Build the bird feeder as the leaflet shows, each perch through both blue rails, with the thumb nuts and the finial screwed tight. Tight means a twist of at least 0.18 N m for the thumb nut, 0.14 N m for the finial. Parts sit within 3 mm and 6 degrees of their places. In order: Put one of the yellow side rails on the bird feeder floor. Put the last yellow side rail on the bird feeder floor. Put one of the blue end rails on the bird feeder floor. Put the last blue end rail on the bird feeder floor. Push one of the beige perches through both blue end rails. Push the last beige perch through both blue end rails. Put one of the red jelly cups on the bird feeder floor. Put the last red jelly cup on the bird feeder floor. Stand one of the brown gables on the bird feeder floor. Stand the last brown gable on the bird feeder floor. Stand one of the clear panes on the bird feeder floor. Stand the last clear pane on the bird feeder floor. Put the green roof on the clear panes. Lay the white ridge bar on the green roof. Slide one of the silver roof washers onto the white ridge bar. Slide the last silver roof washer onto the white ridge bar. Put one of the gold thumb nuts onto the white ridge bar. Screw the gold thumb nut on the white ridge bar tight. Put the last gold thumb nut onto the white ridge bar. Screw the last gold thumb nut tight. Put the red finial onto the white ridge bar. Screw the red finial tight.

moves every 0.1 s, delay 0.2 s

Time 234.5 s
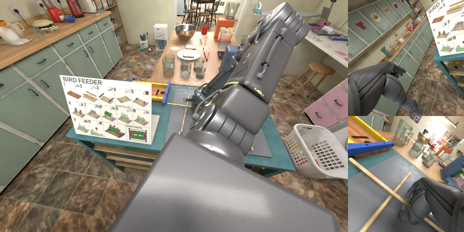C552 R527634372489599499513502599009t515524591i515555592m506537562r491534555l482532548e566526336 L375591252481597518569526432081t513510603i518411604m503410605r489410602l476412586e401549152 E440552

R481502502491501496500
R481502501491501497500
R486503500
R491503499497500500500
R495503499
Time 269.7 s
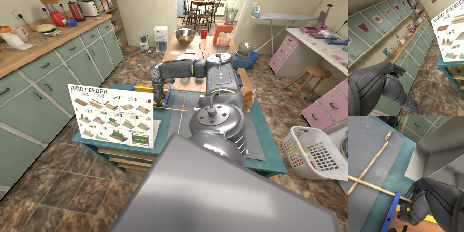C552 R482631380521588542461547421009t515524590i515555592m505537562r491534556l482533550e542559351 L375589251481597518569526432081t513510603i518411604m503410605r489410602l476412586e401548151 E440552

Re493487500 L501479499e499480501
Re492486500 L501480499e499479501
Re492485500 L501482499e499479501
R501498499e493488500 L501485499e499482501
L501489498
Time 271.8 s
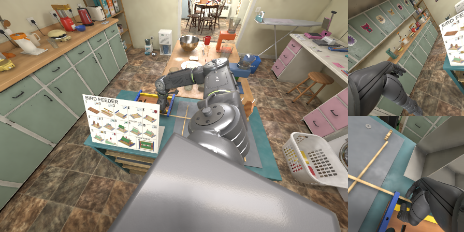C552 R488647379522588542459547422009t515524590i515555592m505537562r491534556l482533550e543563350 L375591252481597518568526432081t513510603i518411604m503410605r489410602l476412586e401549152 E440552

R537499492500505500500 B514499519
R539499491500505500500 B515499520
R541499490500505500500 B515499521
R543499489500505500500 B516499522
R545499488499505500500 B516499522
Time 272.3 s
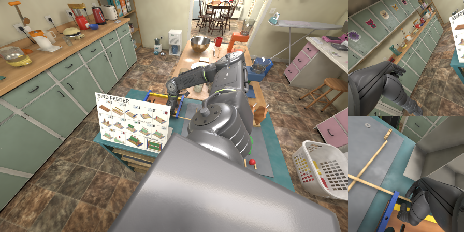C552 R504647376524588541454547425009t515524590i515555592m505537562r491534556l482533550e554557347 L375591252481597518569526432081t513510603i518411604m503410605r489410602l476412586e401549152 E440552

R544499487499505499500 B516499522
R544499486499506500500 B516499522
R543499486500506500500 B516499522
R541499486500505500500 B515499521
R539499486500505500500e516485487 B515499520
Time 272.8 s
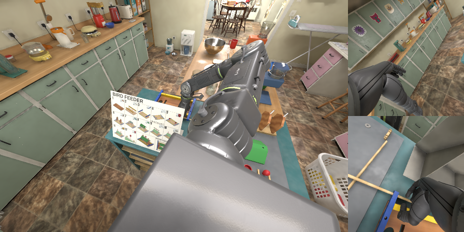C552 R523647371528588538448547429009t515524590i515555592m505537562r491534556l482533550e564547341 L375591252481597518569526432081t513510603i518411604m503410605r489410602l476412586e401549152 E440552

R537499486500505500500 B514499519
R534499486500504500500 B512499517
R530499487500504499500 B511499515
R526499488 B510499513
R521499490500503500500 B508499511
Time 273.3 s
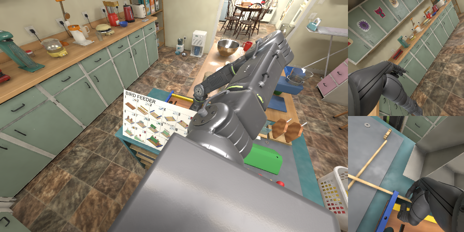C552 R540647366530588536443547433009t515524590i515555592m505537562r491534556l482533550e571539336 L375591252482597518569526432081t513510603i518411604m503410605r489410602l476412586e401549152 E440552

R517499492 B506499509
R513499494500502500500 B504500506
R509499496 B502500503
hold
hold
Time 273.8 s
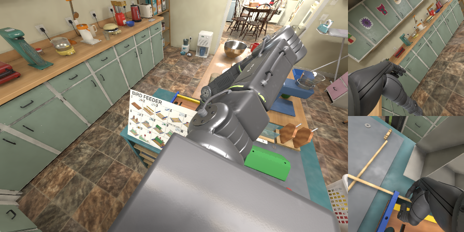C552 R548647362532588535440547435009t515524590i515555592m505537562r491534556l482533550e573536333 L375591251482597518569526432081t513510603i518411604m503410605r489410602l476412586e401549151 E440552

hold
hold
hold
hold
hold
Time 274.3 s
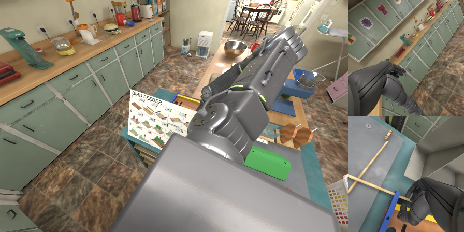C552 R548647362532588535440547435009t515524590i515555592m505537562r491534556l482533550e572536333 L375591252481597518569526432081t513510603i518411604m503410605r489410602l476412586e401549152 E440552

R491505502500495500500
R481510505500490500500
R473514507500487500500
R471515507500486500500
R478513506500489501500
R486511503500491501500
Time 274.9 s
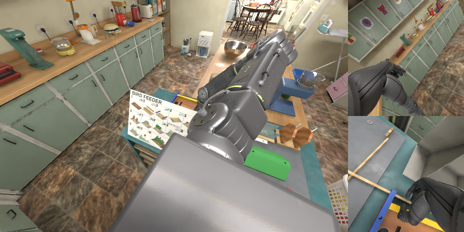C552 R543650364529588537447547430009t515524590i515555592m505537562r491534556l482533550e570539337 L374591252481597518569526432081t513510603i518411604m503410605r489410602l476412586e401549152 E440552

R491509502500493501500
R493508501500494500500
R493508502501494500500
R493509503501495500500
R494508502500496500500
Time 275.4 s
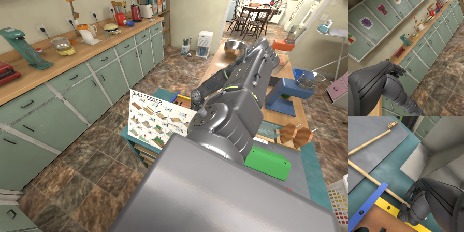C552 R536656366523589540457546423009t515524590i515555592m505537562r491534556l482533550e565545341 L375591252481597518569526432081t513510603i518411604m503410605r489410602l476412586e401549152 E440552

R496505501500497500500
hold
R500500499
hold
hold
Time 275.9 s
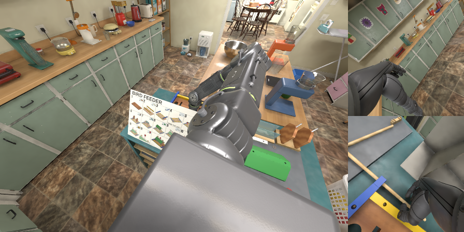C552 R533659367520588542462547420009t515524590i515555592m505537562r491534556l482533550e563548342 L375591252481597518569526432081t513510603i518411604m503410605r489410602l476412586e401549151 E440552

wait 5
R501500499
R502502499
R502503498
R502505498
R502505498500499500500
R502506499
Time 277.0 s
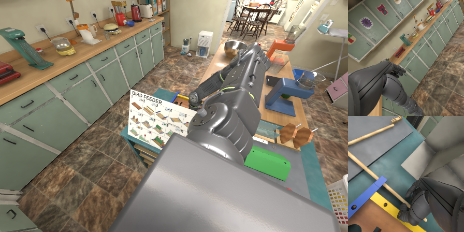C552 R534660367520588542462547420009t515524590i515555592m505537562r491534556l482533550e563549342 L375591252481597518569526432081t513510603i518411604m503410605r489410602l476412586e401549151 E440552

R502506499
R502506499
R502505498
R502503498
hold
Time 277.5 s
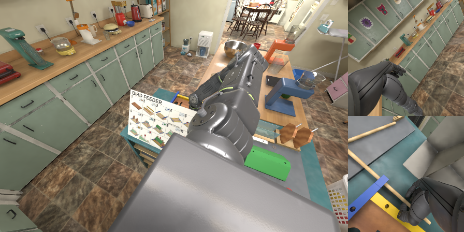C552 R534662367520588542462547420009t515524590i515555592m505537562r491534556l482533550e562550343 L375591252481597518569526432081t513510603i518411604m503410605r489410602l476412586e401549151 E440552

hold
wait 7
Rt500505500i500495500
hold
Ri501495500
Ri501495500
